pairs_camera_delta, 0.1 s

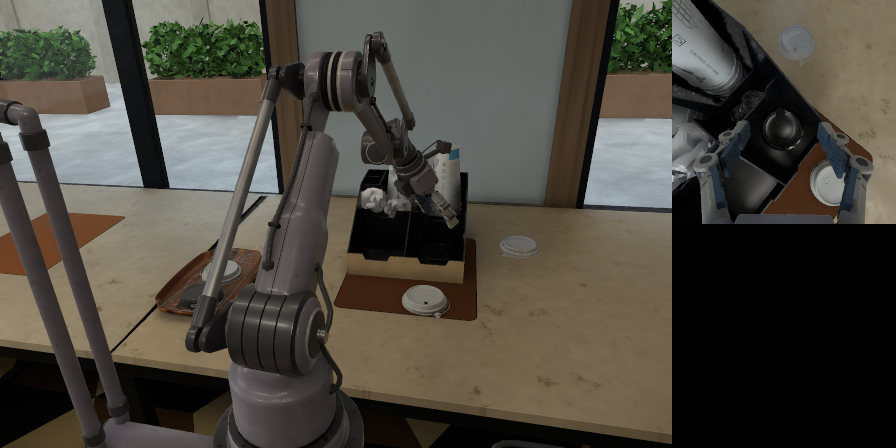R 230 -21 1106, 51 67 55, 43 36 -83, 85. Camera 593, -5 -91 -42

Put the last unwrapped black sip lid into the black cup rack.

position x=-5 y=-27 z=-33 rotation rx=+0.5 ry=+0.4 rz=-0.9 grip=+3
